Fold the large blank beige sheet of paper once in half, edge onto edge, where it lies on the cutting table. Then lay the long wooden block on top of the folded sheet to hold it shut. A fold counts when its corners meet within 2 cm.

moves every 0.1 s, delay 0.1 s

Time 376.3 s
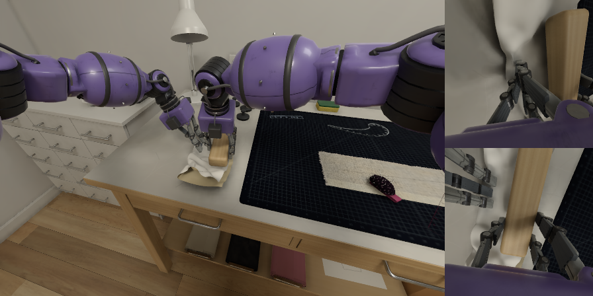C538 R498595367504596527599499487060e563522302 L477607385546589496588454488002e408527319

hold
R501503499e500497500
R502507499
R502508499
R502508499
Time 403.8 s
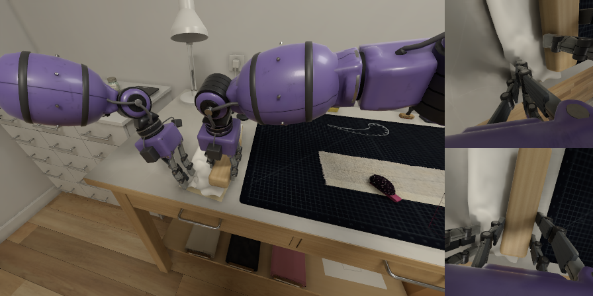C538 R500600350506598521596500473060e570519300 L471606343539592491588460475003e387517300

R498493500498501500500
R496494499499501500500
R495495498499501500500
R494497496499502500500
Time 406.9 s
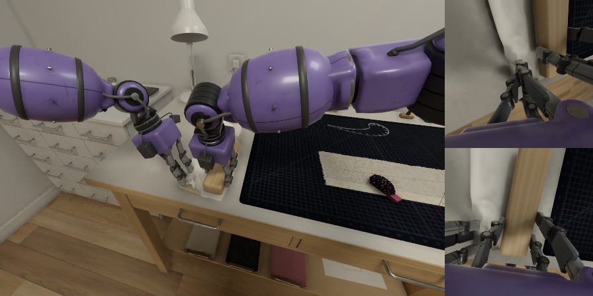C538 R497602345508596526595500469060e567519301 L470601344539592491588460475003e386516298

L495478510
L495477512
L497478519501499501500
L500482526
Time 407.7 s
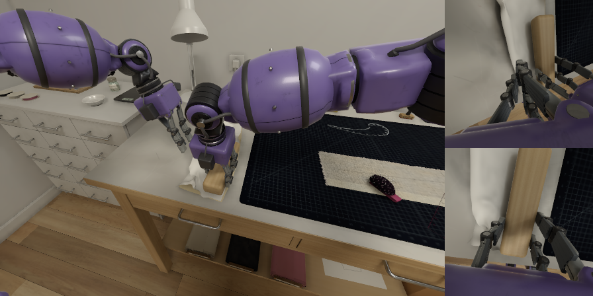C538 R497602345508596526595500469060e568519301 L471586367536593494590464475003e396513306

L512497545504499503500e531500524
L514498545504500502500e533501523
L516500543505500502500
L518501542505500503500
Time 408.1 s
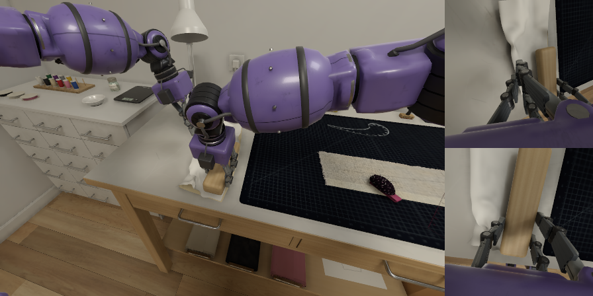C538 R497602345508596526595500469060e568519301 L477584386533595499591468473003e410513317

L518502541505500503500
L517501539505500502500
L510501524
L503502509502500501500
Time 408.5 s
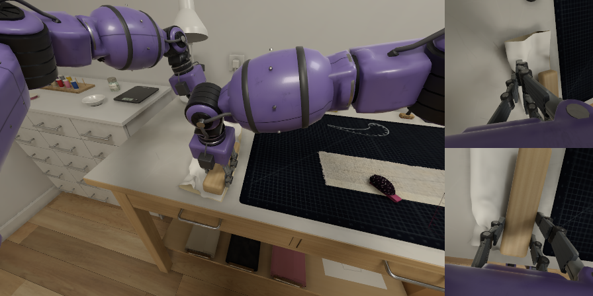C538 R497602345508596526595500469060e567519300 L483585400530595504592473471003e425517324

hold
R500504500 L500500500
hold
L501501501
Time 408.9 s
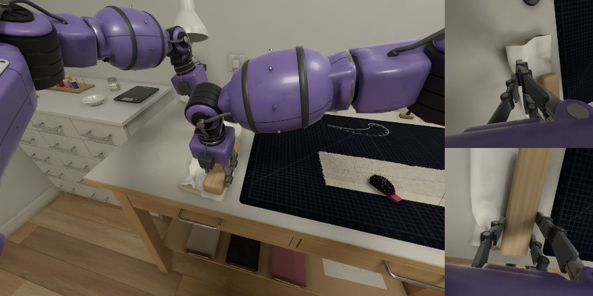C538 R497602345508596526595500469060e567519301 L484585401529596505592473471003e425517324

R500505500 L504507504499500502500
R501507500 L507513507499501504500
R501507500 L510516508499501505500
L509515508498501504500
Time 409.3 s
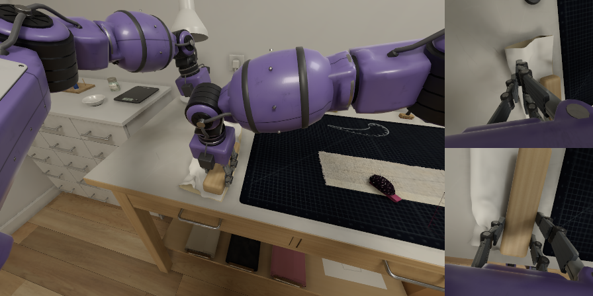C538 R497602345508596526595501469060e567519301 L486589403525597504593477470003e432519327

L506514506499500503500
L504513505500500502500
L502511504
L501511503
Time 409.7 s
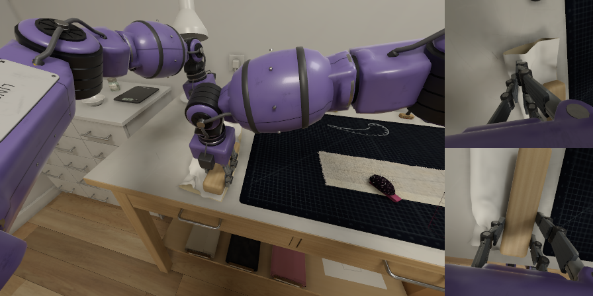C538 R497602345508596526595500469060e568519301 L488594405522598502593480470003e438523329

L500510502
L500510502
L500510502
L500511502
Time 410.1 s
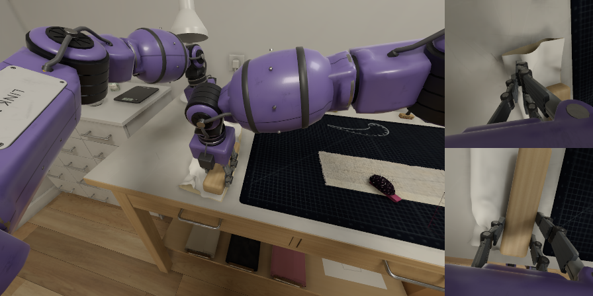C538 R497602345508596526595500469060e568519301 L489599406522598502593480470003e438526330

L500510502
L500510501
hold
L501503500
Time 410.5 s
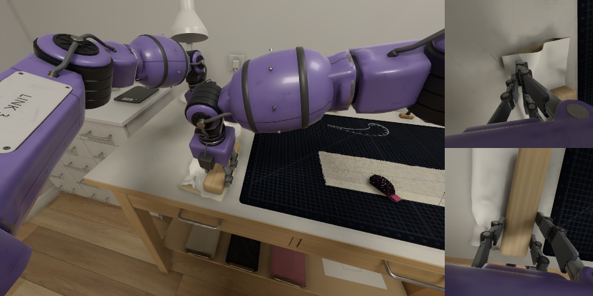C538 R497602345508596526595500469060e568519301 L488602406522598503593480470003e439527330

hold
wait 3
L500502501
L500504501499500500500
L500507501
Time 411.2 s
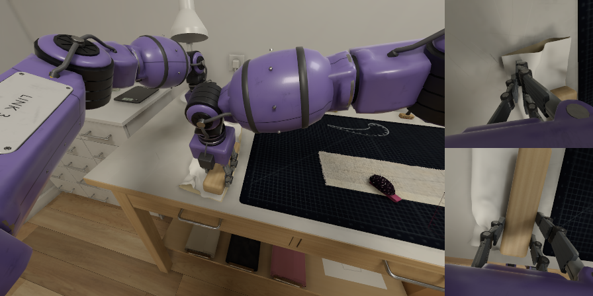C538 R497602345508596526595500469060e568519301 L489602406522598502593480470003e439528330

L500509501499500501500
L499509502
L499508502
R500507500500500499500 L499508502
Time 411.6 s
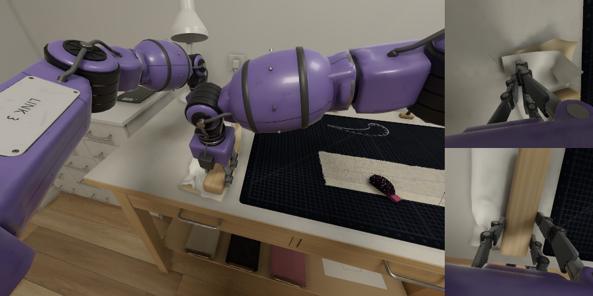C538 R497602345508596526595500469060e567519301 L488605406521598501594480471003e441530330

L499508501499500500500
L499508501
L499509502
L499508501
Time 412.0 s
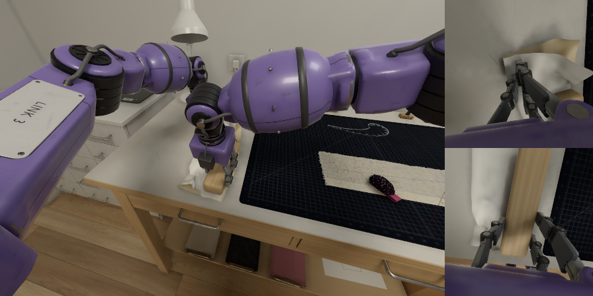C538 R497602345508596526595500469060e567519301 L488606407521598501594480471003e442531331

L499504501
L499498501501500500500
L499492500
L498487499501500499500
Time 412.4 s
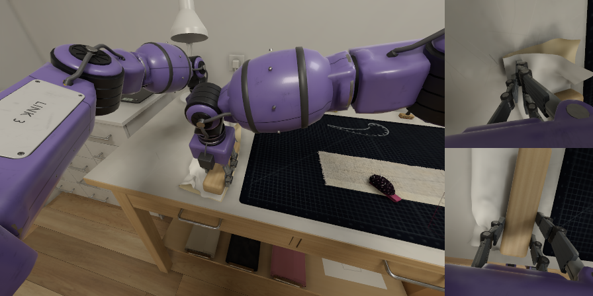C538 R497602345508596526595500469060e567519301 L488605406521598501594480471003e440530330

L498482497501500498500e489484496
L497479496501500497500
L496476495501500497500
L494475494501499496500
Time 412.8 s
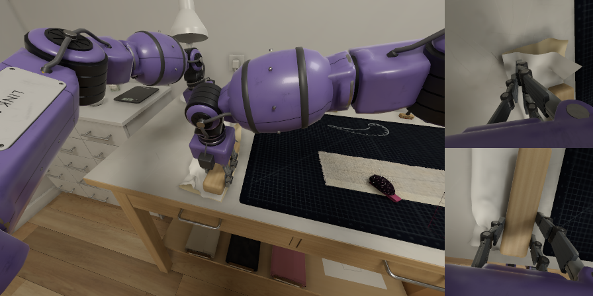C538 R497602345508596526595500469060e567519301 L487597405524597503593478470003e434523328

L494473494501499496500
L494476494501500496500
L497485496
hold
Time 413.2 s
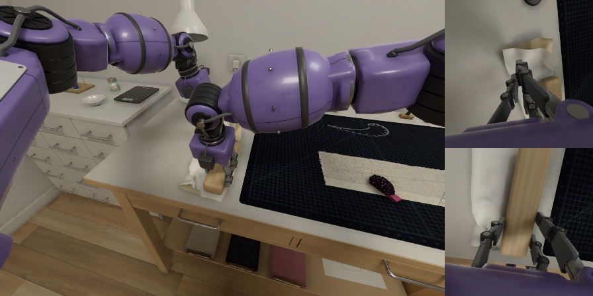C538 R497602345508596526595500469060e567519301 L485586402529596505592474471003e426518325

hold
hold
hold
hold
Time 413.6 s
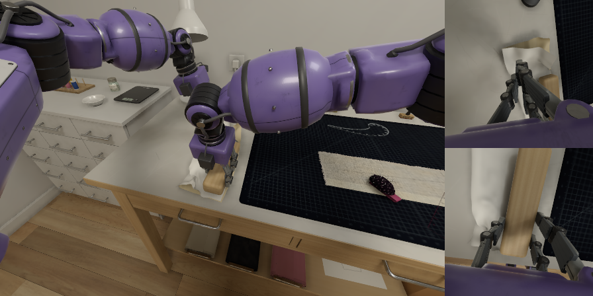C538 R497602345508596526595500469060e567519301 L485586402529596505592474471003e427518325

L500501501
L500502502
hold
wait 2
L503492494500500501500
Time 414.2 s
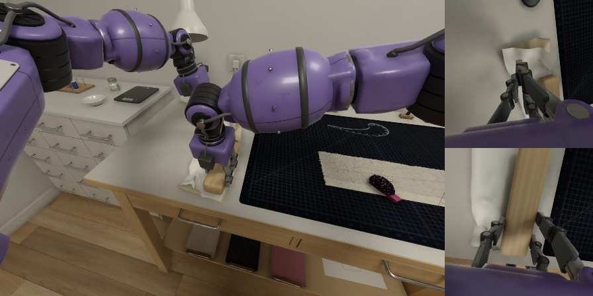C538 R497602345508596526595500469060e567519301 L485586402529596505592473470003e427518325

L507483488500500502500
L510480487501500502500
L511484488501499502500
L514488489500499502500
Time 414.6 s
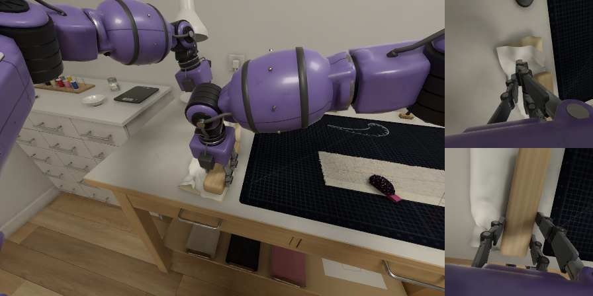C538 R497602345508596526595500469060e567519301 L488580397527596506592476470003e425512323

L518491490500500503500
L522495490501501503500
L524496491501500503500
L524497491500500503500e517491501
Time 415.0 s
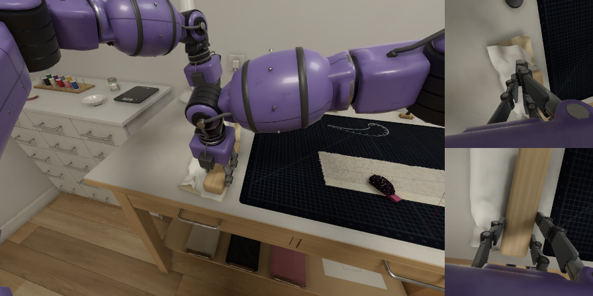C538 R497602345508596526595500469060e567519301 L496576392523597508593480470003e430509323

L522497491500500503500e516490500
L514498495
L504500499
hold
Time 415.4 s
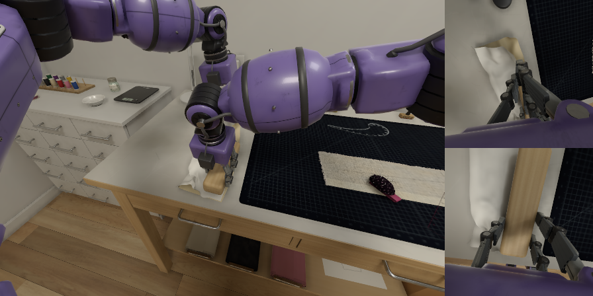C538 R497602345508596526595500469060e567519301 L504575389519598508594484470003e434506324

hold
L495504502499487495500
L490508504498473491500
L485510506497468489500
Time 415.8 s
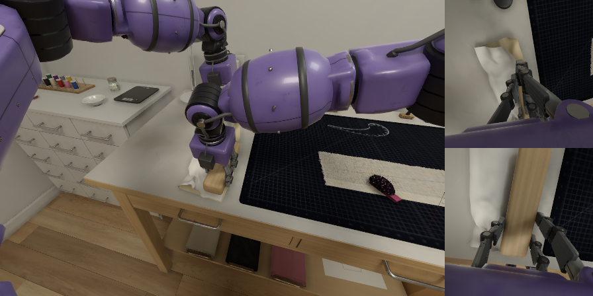C538 R497602345508596526595500469060e567519301 L503576390523597510596479483003e429507323

L486510506497468489500
L489510505497471490500
L492510505497475491500
L496512506498481493500e493500497
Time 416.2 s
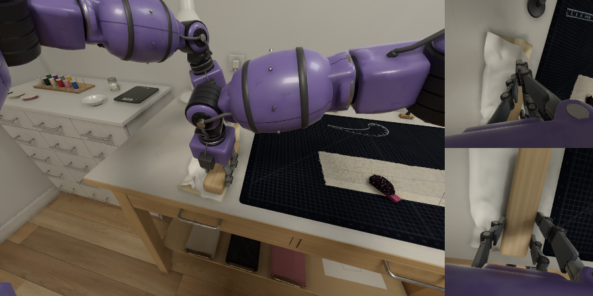C538 R497602345508596526595500469060e567519301 L498580392531593518589465528003e421507320

L500513507499487495500
L503513507500491496500
L504512507500494497500
L506509506500497498500
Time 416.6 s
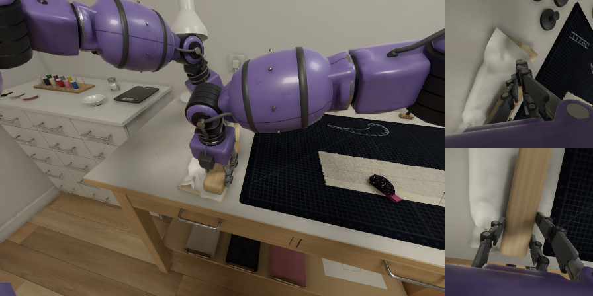C538 R497602345508596526595500469060e567519301 L498585394534591523579459545003e421509321

L509506507500498498500
L510504507
L510503507
L510503507
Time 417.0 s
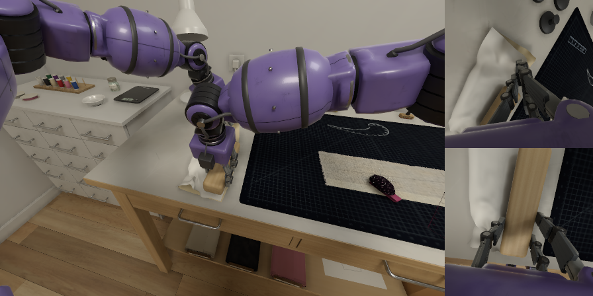C538 R497602345508596526595500469060e567519301 L502588397536590524577457547003e425511323

L510503507
L509504507
L509505506
L509506507
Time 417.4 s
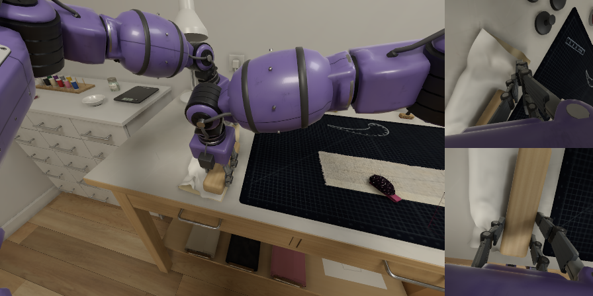C538 R497602345508596526595500469060e567519301 L506589400536590524577457547003e430513325

L509506506
L509507506
L508506506
L505503505
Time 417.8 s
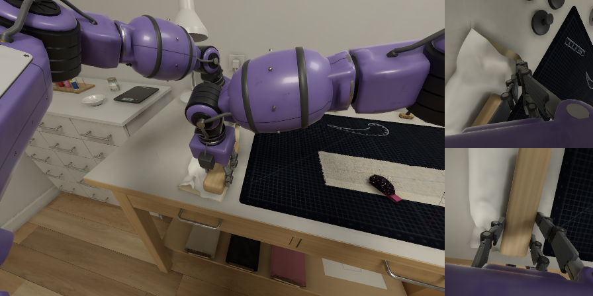C538 R497602345508596526595500469060e567519301 L510592402536590524577457547003e435515327

hold
hold
hold
L502505502
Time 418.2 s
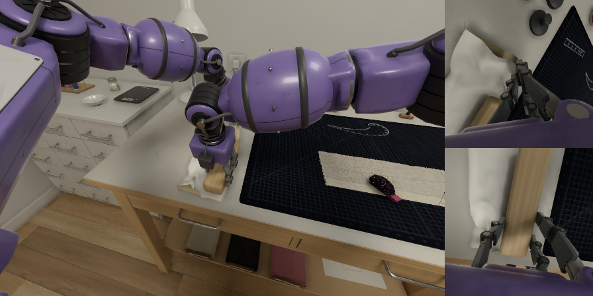C538 R497602345508596526595500469060e567519301 L511592403536590524577457547003e436515327

L504509504
L505510505
L505509505
L505509505
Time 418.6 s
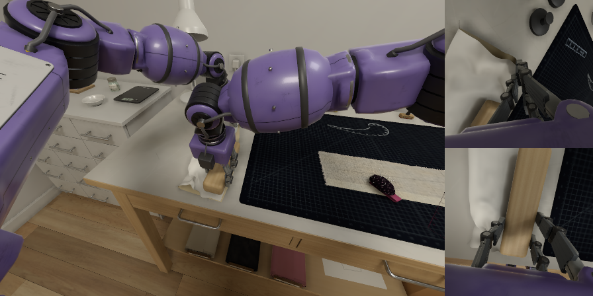C538 R497602345508596526595500469060e567519301 L513596405536590524577457547003e438518328

L505510504
L504510504
L503510503
L502510503
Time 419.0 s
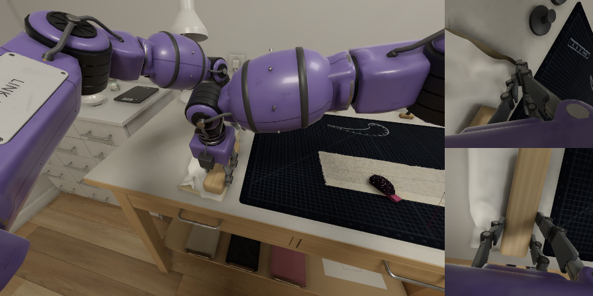C538 R497602345508596526595500469060e567519301 L515600406536590524577457547003e441521329

L502511503
L502511503
L502509502
L501508502
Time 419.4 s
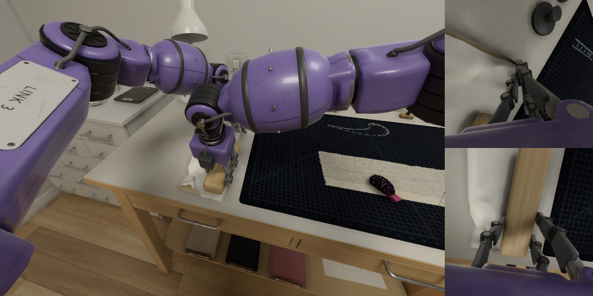C538 R497602345508596526595500469060e567519301 L516604407536590524577457547003e443524330

L501508502
L501508501
L501507501
L500506501
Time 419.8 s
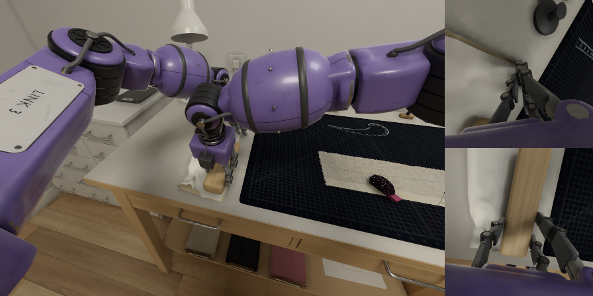C538 R497602346508596526595500469060e567519301 L517606408536590524577457547003e444526330

hold
hold
L500503501
L500500501
L500497501
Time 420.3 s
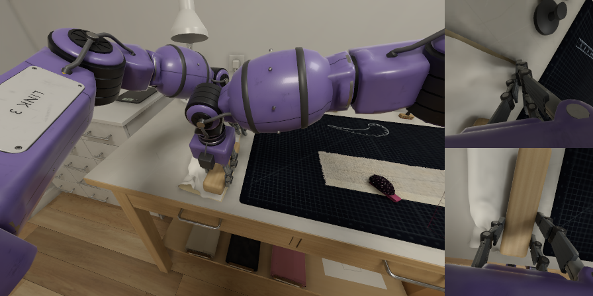C538 R497602345508596526595500469060e567519301 L516606407536590524577457547003e444526330

L499493501
L499490500
R500507499 L499489500
L498490500
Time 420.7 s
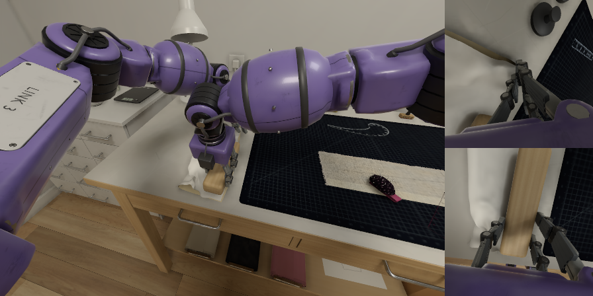C538 R497602345508596526595500469060e567519301 L516602407536590524577457547003e443523330

L498489500
L499488500
L499487500
L497488499
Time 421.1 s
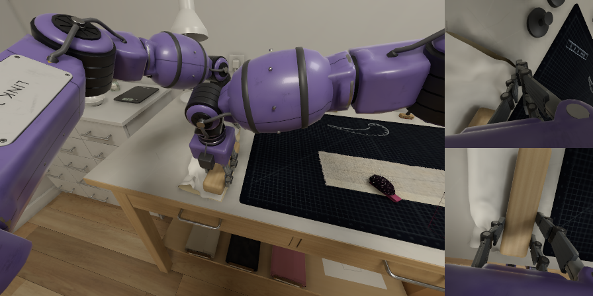C538 R497602345508596526595500469060e567519301 L516597407536590524577457547003e442521329

L496487499500501501500e498489497
L495485499500502502500
L494483499500503502500
L491482498499504502500
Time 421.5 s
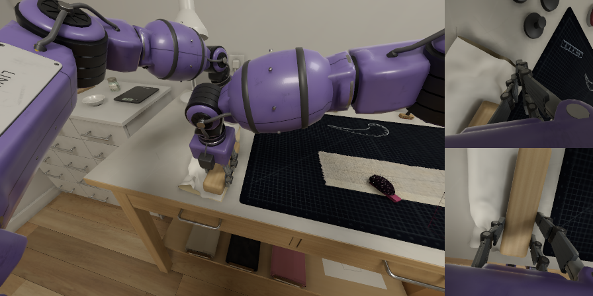C538 R497602345508596526595500469060e567519301 L513590406534591523579459544003e440516328

L490481498500505503500
L488483498500507504500
L485486498501510504500
L478491497501515504500
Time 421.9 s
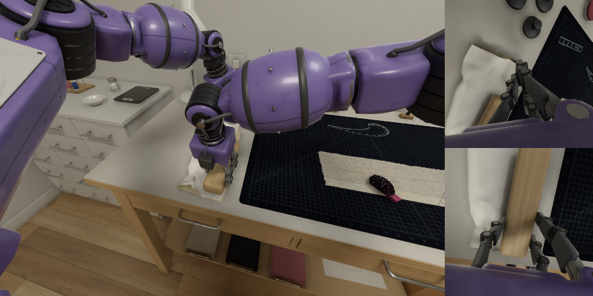C538 R497602345508596526595500469060e567519301 L508582405532592520586462535003e437513327

L472497496502520505500
L468501496502522505500
L467502496502524505500
L466502496502525505500
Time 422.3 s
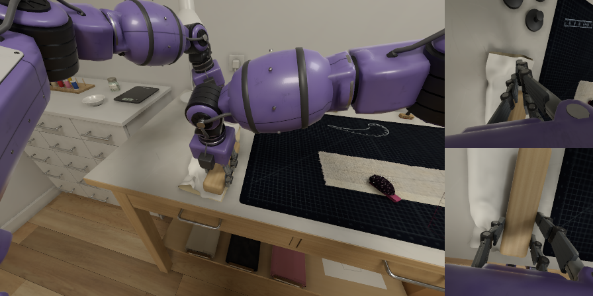C538 R497602345508596526595500469060e567519301 L495582403531594513595468504003e430515325

L468502496502523505500
L480501498502514503500
hold
hold
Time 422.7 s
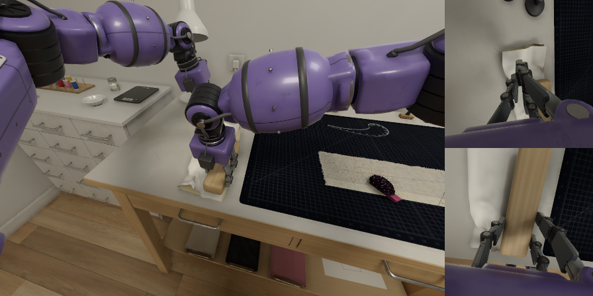C538 R497602345508596526595500469060e568519301 L486582402529595509595473482003e425516324

hold
L485501504499500496500
L470501508498500490500
L462501510497500487500
